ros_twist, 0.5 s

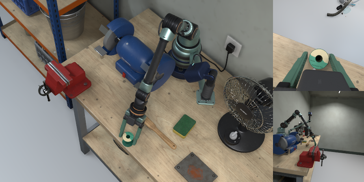R 246 442 42, 22 39 -90, 87 -49 0, 58. Camera 221 1252 1619, 0 -56 -83, -100 -5 3

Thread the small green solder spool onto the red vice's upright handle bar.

twist: {linear: {x: 0.000, y: 0.000, z: 0.000}, angular: {x: 0.00, y: 0.00, z: 0.00}}
gripper: {position: 0.048}
